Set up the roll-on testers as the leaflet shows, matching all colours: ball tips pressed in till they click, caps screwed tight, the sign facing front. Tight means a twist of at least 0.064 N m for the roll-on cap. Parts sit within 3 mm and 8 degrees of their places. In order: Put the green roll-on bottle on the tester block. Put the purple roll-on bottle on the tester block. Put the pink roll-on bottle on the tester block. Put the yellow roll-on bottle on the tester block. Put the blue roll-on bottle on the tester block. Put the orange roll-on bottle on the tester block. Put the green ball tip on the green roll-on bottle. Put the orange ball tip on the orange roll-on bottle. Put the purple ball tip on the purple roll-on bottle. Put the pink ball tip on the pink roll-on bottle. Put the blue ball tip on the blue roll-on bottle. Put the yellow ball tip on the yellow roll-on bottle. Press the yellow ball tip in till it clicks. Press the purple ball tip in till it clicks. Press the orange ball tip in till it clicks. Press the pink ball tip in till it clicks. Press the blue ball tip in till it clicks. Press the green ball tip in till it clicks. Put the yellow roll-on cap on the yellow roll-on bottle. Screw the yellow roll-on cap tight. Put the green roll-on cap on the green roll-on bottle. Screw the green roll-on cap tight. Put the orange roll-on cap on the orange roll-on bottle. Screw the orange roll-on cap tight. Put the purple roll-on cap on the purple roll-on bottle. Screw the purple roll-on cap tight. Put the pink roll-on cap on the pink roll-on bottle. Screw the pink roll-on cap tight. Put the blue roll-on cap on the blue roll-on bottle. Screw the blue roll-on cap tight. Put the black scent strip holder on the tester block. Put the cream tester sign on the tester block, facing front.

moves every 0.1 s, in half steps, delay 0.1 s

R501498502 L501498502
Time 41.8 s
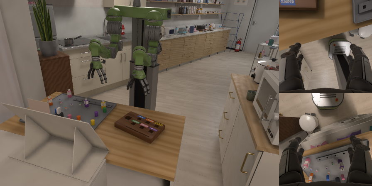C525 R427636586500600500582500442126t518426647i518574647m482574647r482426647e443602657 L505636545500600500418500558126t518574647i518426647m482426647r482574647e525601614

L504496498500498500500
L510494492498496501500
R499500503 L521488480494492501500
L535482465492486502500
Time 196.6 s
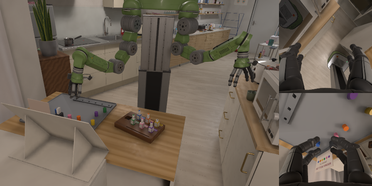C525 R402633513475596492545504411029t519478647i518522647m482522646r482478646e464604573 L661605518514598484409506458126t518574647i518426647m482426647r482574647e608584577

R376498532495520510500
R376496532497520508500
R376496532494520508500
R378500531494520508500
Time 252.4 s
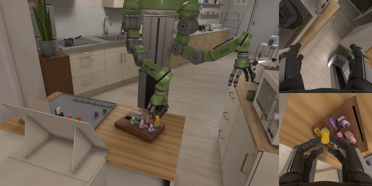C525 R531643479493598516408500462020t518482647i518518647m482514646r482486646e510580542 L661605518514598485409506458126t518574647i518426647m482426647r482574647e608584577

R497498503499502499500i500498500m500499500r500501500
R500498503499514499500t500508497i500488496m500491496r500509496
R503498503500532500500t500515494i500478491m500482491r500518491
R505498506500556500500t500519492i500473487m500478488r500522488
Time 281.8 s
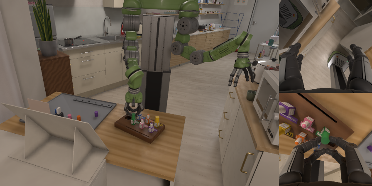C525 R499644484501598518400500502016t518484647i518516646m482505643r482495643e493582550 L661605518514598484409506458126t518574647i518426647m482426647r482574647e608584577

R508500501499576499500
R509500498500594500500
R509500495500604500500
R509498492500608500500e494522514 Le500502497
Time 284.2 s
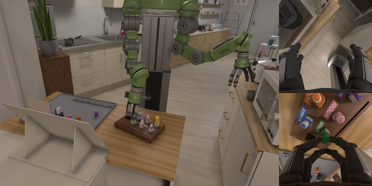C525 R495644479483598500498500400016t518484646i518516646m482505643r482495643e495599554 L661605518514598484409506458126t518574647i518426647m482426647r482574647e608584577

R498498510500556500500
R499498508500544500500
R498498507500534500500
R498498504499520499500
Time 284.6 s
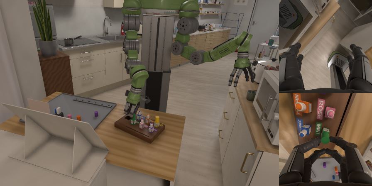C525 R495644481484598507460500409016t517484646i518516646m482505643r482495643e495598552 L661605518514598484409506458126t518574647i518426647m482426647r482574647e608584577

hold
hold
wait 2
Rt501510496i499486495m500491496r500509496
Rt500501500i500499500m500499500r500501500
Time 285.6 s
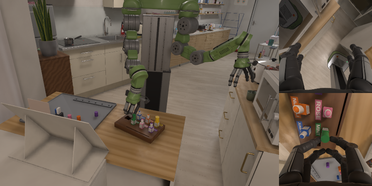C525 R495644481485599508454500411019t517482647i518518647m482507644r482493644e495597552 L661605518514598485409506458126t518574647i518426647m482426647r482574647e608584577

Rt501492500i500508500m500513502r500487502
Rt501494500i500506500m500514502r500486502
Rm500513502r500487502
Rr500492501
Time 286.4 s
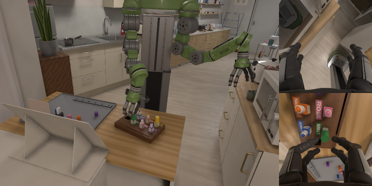C525 R495642481485599507455500411033t518475646i518524646m482524646r482476646e495597552 L661605518514598485409506458126t518574647i518426647m482426647r482574647e608584577

R436466506502454493500
R405484507502428490500
R388496509502412490500
R382500508501406492500
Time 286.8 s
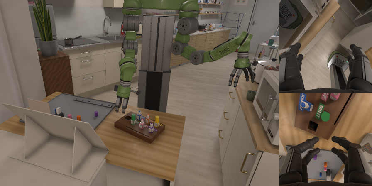C525 R479637482488599503495502400033t518475646i518524646m482525647r482475647e489596554 L662605519514598484409506459126t518574647i518426647m482426647r482574647e608584577

R385500509499404493500
R389500510498404494500
R390498512496404496500
R392498513493404498500
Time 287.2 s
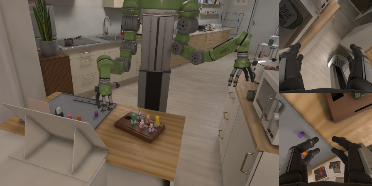C525 R454637483495600495563499422033t518475646i518524646m482525647r482475647e477596558 L661605518514598484409506458126t518574647i518426647m482426647r482574647e608584577

R396498515493406501500
R395498518491404502500
R400506519490408504500
R407520521488414505500
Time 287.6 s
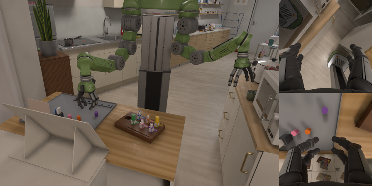C525 R431637486502599488599496484033t518475646i518524646m482525647r482475647e466594560 L661605518514598484409506458126t518574647i518426647m482426647r482574647e608584577

R427540520490430506500
R455558513491458505500
R481560506496480504500
R497542503
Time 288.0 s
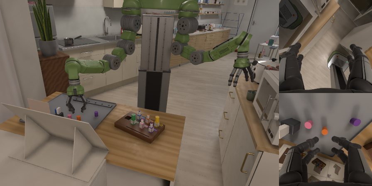C525 R417647489506598483596499527033t518475646i518524646m482525647r482475647e458594562 L661605519514598484409506458126t518574647i518426647m482426647r482574647e608584577

R501522501
R503510503
hold
hold
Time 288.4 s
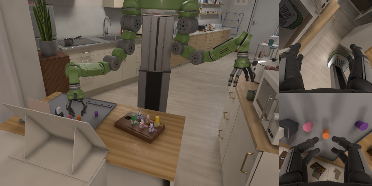C525 R417652489505598483596500529033t518475646i518524646m482525647r482475647e458595563 L661605518514598485409506458126t518574647i518426647m482426647r482574647e608584577

hold
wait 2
R503498500
hold
hold
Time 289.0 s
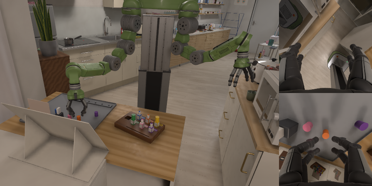C525 R417652489504598483596501529033t518475646i518524646m482525647r482475647e459596563 L661605518514598485409506458126t518574647i518426647m482426647r482574647e608584577

R501498501
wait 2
R501504501
R500512500500498497500
R501522499
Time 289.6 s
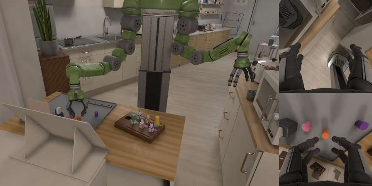C525 R417653489505598483596500529033t518475646i518524646m482525647r482475647e459596563 L661605518514598484409506458126t518574647i518426647m482426647r482574647e608584577

R501528499
R501524501
R501516501
hold
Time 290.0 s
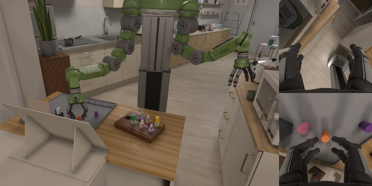C525 R417658488506598484596499529033t518475646i518524646m482525647r482475647e458596562 L661605518514598485409506458126t518574647i518426647m482426647r482574647e608584577

R500500503
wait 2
Rt501502501i500498501m500497500r500503500
Rt501504501i500496501m500495500r500506500
Rt500505500i500495500m500495500
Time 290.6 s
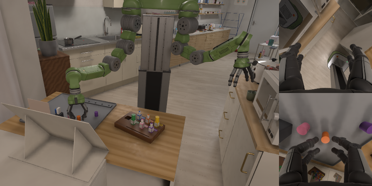C525 R417659488506598483596499529033t518475646i518524646m482525647r482476647e458596562 L661605518514598484409506458126t518574647i518426647m482426647r482574647e608584577

Rt500506500i500494500m500495500r500506500
Rt500506500i500494500m500495500r500506500
Rt500505500i500495500m500495500r500506500
Rt500501500i500499500m500494500r500506500
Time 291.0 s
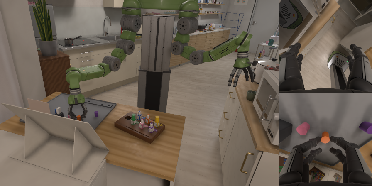C525 R417659488506598483596499529020t518482647i518518647m482518647r482483647e458596562 L661605518514598484409506458126t518574647i518426647m482426647r482574647e608584577

Ri500499499m500494500r500506500
Rm500494500
Rt500505498i500494498m500497498r500504498
Rt500509497i500489496m500493496r500507496
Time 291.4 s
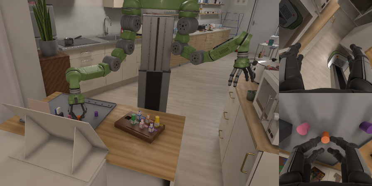C525 R417659488506598483596499529020t518482647i518518647m482512647r482490647e458596562 L661605518514598484409506458126t518574647i518426647m482426647r482574647e608584577

Rt500512495i500484494m500490494r500511494
Rt500511496m500492496
R501496501r500507497
R501492501
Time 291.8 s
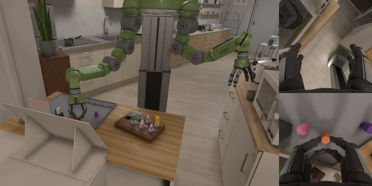C525 R417659488506598483596499529017t518484646i518517647m482507644r482495644e458596562 L661605518514598484409506458126t518574647i518426647m482426647r482574647e608584577

R500488503
R500482503
R501472501
R501464501
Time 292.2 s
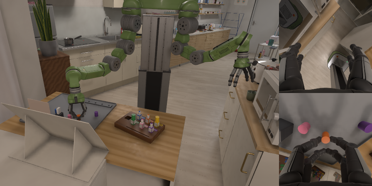C525 R417656488506598483596499529017t518484646i518517647m482507644r482495644e458596562 L661605518514598485409506458126t518574647i518426647m482426647r482574647e608584577

R501470501
R501480501
R501490501
hold
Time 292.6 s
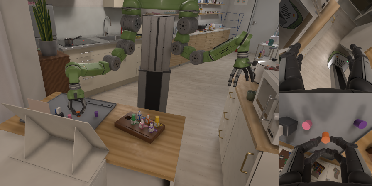C525 R418650488506598483596500529017t518484646i518517647m482507644r482495644e458595562 L661605519514598484409506458126t518574647i518426647m482426647r482574647e608584577

hold
hold
R500486503
R503470503500498500500
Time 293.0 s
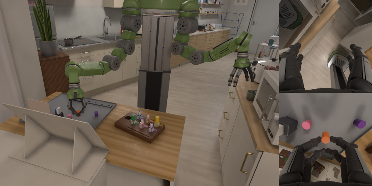C525 R418650488506598483596499529017t518484646i518517647m482507644r482495644e458595562 L661605518514598485409506458126t518574647i518426647m482426647r482574647e608584577

R511448501501496501500
R527432500501490501500
R557432498501478501500
R590448496504464502500
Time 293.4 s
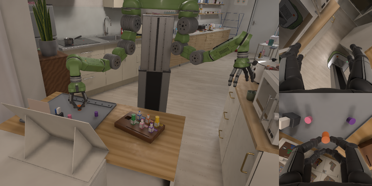C525 R422638488505599484594501535017t518484646i518517647m482507644r482495644e459592561 L661605518514598485409506458126t518574647i518426647m482426647r482574647e608584577

R612470494504454502500
R624490495504450502500
R629500495504448502500
R629500495504448499500
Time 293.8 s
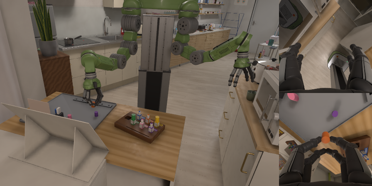C525 R446633487508599489576501564017t518484646i518517647m482507644r482495644e469592562 L661605518514598485409506458126t518574647i518426647m482426647r482574647e608584577

R628500496503448497500
R626500498501448499500
R626500498501448499500
R623498498503448497500
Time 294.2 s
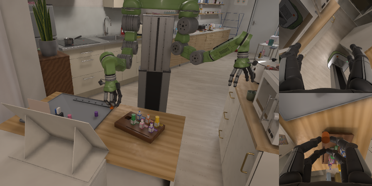C525 R475633486511599494546500589017t518484646i518517647m482507644r482495644e480592563 L661605518514598485409506458126t518574647i518426647m482426647r482574647e608584577

R625500499502448496500
R623498498500448494500
R619498499500448494500
R616498499499450493500
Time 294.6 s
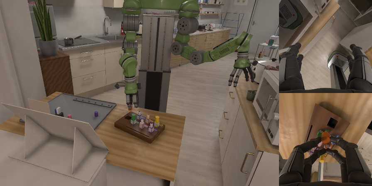C525 R502633485514599501508498600017t518484646i518517647m482507644r482495644e489590560 L661605518514598485409506458126t518574647i518426647m482426647r482574647e608584577

R603500499499456493500
R582502499498464494500
R548510500499478496500
R518516503499490496500
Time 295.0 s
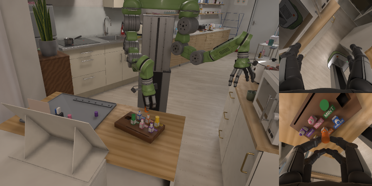C525 R523634484516599505477499597017t518484646i518517647m482507644r482495644e498588556 L662605518514598485409506458126t518574647i518426647m482426647r482574647e608584577

R503512503
hold
hold
hold
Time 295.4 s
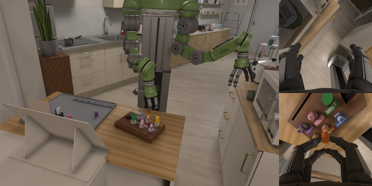C525 R525636484517598505474499597017t518484646i518517647m482507644r482495644e498589556 L661605518514598484409506458126t518574647i518426647m482426647r482574647e608584577

hold
hold
hold
R494498502
hold
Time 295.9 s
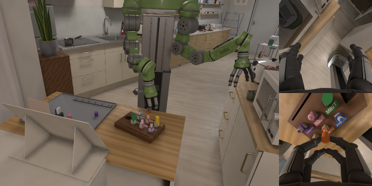C525 R525636484517598505474499597017t518484646i518517647m482507644r482495644e498589556 L662605518514598485409506458126t518574647i518426647m482426647r482574647e608584577

R497500503
hold
hold
R500506503501500501500t500511496i500482494m500491497r500509496
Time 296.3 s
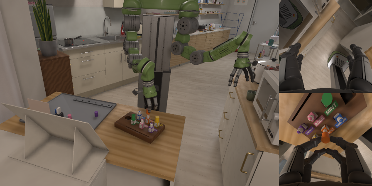C525 R524636484517598505474499597017t518484646i518517647m482507644r482495644e498589556 L661605518514598484409506458126t518574647i518426647m482426647r482574647e608584577

R501516501t500512496i500481493m500491496
R501522501
R501524501t500513495
R500520503
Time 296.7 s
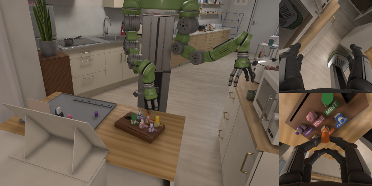C525 R525639484516598506474498597016t518484647i518517647m482507644r482495644e499590555 L661605518514598484409506458126t518574647i518426647m482426647r482574647e608584577

R497514503
R497506503500502500500
R497500500500508500500
R499500499500520500500
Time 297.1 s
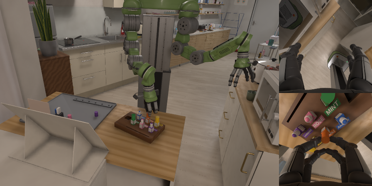C525 R525643484516598506475498597016t518484647i518517647m482507644r482495644e499591556 L661605519514598484409506458126t518574647i518426647m482426647r482574647e608584577

R497500497499534501500
R498502494499556501500
R496502493500576500500
R495500491500592500500
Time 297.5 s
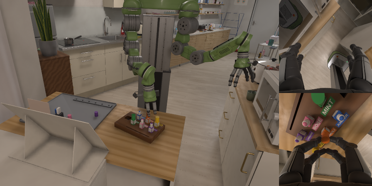C525 R525643483517599501502499600016t518484647i518517647m482507644r482495644e498593557 L661605518514598485409506458126t518574647i518426647m482426647r482574647e608584577

R494500490499602499500
R489502491499608499500
R488502492500610500500
R485500495500608500500
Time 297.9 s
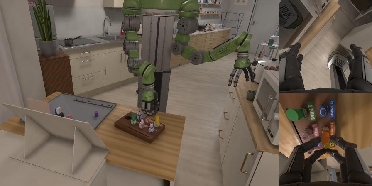C525 R524643480513599489569499572016t518484647i518517647m482507644r482495644e498598561 L661605518514598484409506458126t518574647i518426647m482426647r482574647e608584577

R485500498499608501500
R484502500499610501500
R484500503500610500500
R484500506500608500500
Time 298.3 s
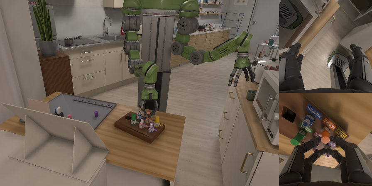C525 R520643479500598483600500498016t518484647i518517647m482507644r482495644e500600562 L661605519514598484409506458126t518574647i518426647m482426647r482574647e608584577

R485502508500608500500
R488500511499608501500
R491500514499610501500
R492500515499610499500
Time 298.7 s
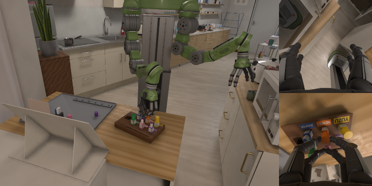C525 R517643480487598488567499425016t518484647i518517647m482507644r482495644e502600560 L661605519514598484409506458126t518574647i518426647m482426647r482574647e608584577

R495500515499608499500
R498500515500608500500
R500500516500606500500
R501500513499590501500
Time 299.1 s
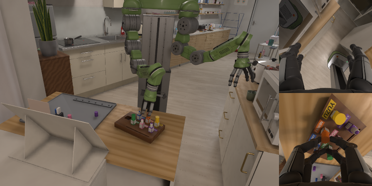C525 R516643484482598501490499401016t518484647i518517647m482507644r482495644e504598555 L661605519514598484409506458126t518574647i518426647m482426647r482574647e608584577

R501500510500568500500
R501500507500538500500
hold
hold
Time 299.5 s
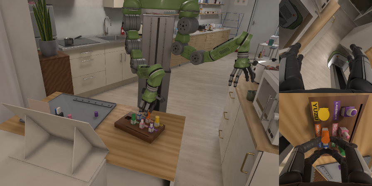C525 R517643486485598509442499419016t518484647i518517647m482507644r482495644e504596553 L662605518514598484409506458126t518574647i518426647m482426647r482574647e608584577

hold
R497500500500494500500t500506498i500491497m500495498r500505498
R497500500500492500500t499500500i500499500m500499500r500501500
R497500500500490500500t500499500i500501500m500501500r500499500
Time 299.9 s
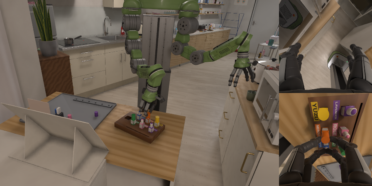C525 R517643486485598509442499419017t518484647i518517647m482507644r482495644e504596553 L661605519514598484409506458126t518574647i518426647m482426647r482574647e608584577

R499500501500486500500t500499500i500502500m500502500r500498500
R497498500500476500500t501498500i500502500m500502500r500498500
R496496498500464500500t500498500i500503500m500503500r500497500
R495494497500444500500t500493500i500507500m500511501r500487501
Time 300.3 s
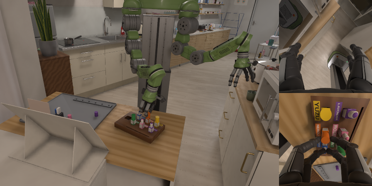C525 R517643485484598508451499413021t518482647i518519647m482509644r482493644e504596553 L661605518514598485409506458126t518574647i518426647m482426647r482574647e608584577

R495492494499426499500t500495500i500505500m500512502r500486502
R496494490499410499500i500502500m500510502
R498498489500400500500t500500499m500506501r500494501
R501500489500396500500
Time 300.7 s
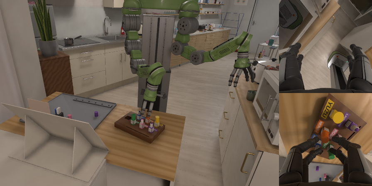C525 R516642483483598498503499400032t518476647i518524647m482520646r482480646e504598556 L661605518514598485409506458126t518574647i518426647m482426647r482574647e608584577

R504498489500394500500m500502500r500498500
R505498490500396500500
R506498492499396499500
R510498496499396499500
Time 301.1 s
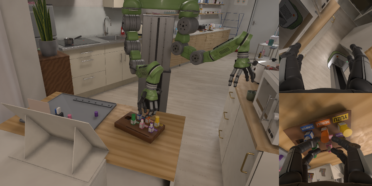C525 R517642480489598486574499432031t518476646i518524647m482523646r482477646e502600560 L661605518514598485409506458126t518574647i518426647m482426647r482574647e608584577

R511498498500394500500
R511500501500396500500
R513500502499396499500
R512500505499394499500
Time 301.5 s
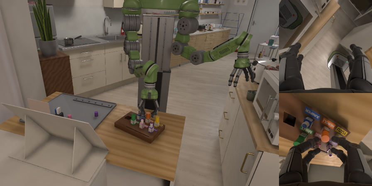C525 R520642479502598483600499505031t518476646i518524647m482523646r482477646e500601562 L661605519514598484409506458126t518574647i518426647m482426647r482574647e608584577

R509498508500394500500
R509498510500396500500
R508496512499396499500
R505498514499396499500
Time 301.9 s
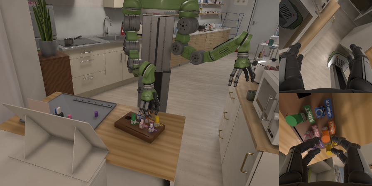C525 R524642480514598490565499576031t518476646i518524647m482523646r482477646e498598560 L661605518514598484409506458126t518574647i518426647m482426647r482574647e608584577

R502498517499394501500
R499498517499394501500
R498498515500394500500
R495500515500396500500
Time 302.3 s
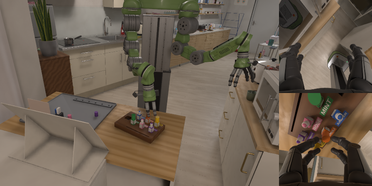C525 R525642484517598502492499600031t518476646i518524647m482523646r482477646e498594557 L661605518514598484409506458126t518574647i518426647m482426647r482574647e608584577

R492502515499398499500
R492504512499416499500
R491502508499438501500
R494500505499466501500
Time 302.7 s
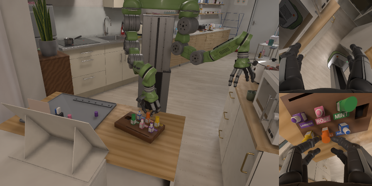C525 R524643486512598513427500569031t518476646i518524647m482523646r482477646e499588554 L661605518514598485409506458126t518574647i518426647m482426647r482574647e608584577

hold
hold
hold
Rt500504500i500494499m500496500r500504500
hold
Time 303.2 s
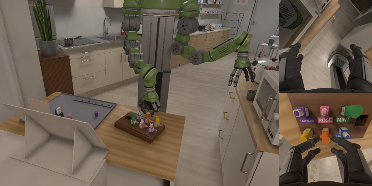C525 R523643487509599514418499557031t518476646i518524647m482523646r482477646e500587553 L661605518514598484409506458126t518574647i518426647m482426647r482574647e608584577

Rt500504500m500496500r500504500
Rt500504500i500495500m500496500r500504500
Rt500504500m500496500r500504500
Rt500504500i500499500m500496500r500504500
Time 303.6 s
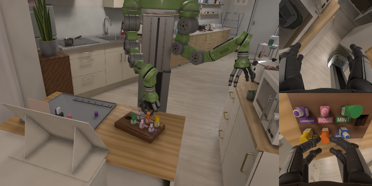C525 R523643487509599514418500557021t518481646i518518646m482519646r482481646e500587553 L661605518514598485409506458126t518574647i518426647m482426647r482574647e608584577

Rt500499500i500501500m500496500r500504500
Rm500496500r500504500
Rm500496501r500504501
Rm500496500r500504500
